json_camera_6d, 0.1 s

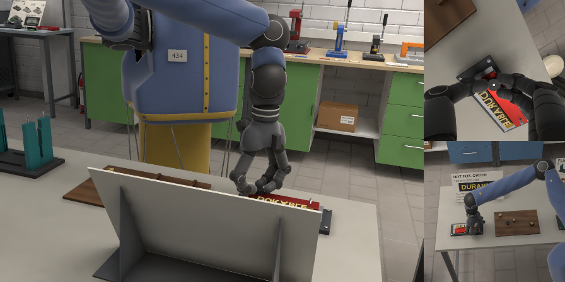R 110 117 975, -4 94 34, 82 -17 55, 14, tips 0 -22 158, 15 14 160, -15 15 160. Base. Camera 1358, 4 -94 -35
{"arm": {"position": [0.110, 0.117, 0.975], "rotation": [-0.578, -0.301, 0.759, 0.815, -0.170, 0.554], "gripper": 0.014, "thumb": [0.000, -0.022, 0.158], "index": [0.015, 0.014, 0.160], "middle": [-0.015, 0.015, 0.160]}, "base": [0.000, 0.000, 0.000]}

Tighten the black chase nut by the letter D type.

{"arm": {"position": [0.109, 0.117, 0.975], "rotation": [-0.231, -0.341, 0.911, 0.972, -0.044, 0.230], "gripper": 0.000, "thumb": [0.000, -0.011, 0.152], "index": [0.015, 0.002, 0.154], "middle": [-0.015, 0.004, 0.154]}, "base": [0.000, 0.000, 0.000]}
